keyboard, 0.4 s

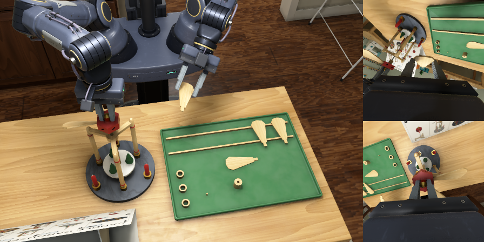R -189 786 600, 1 100 -1, -100 1 3, 17. L 21 851 749, -38 67 -64, 92 36 -16, 45. Base. Camera 1082, 0 80 60, 100 -1 0

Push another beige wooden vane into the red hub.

R> x17 L> a60 r39 i1 e8 j8 x10
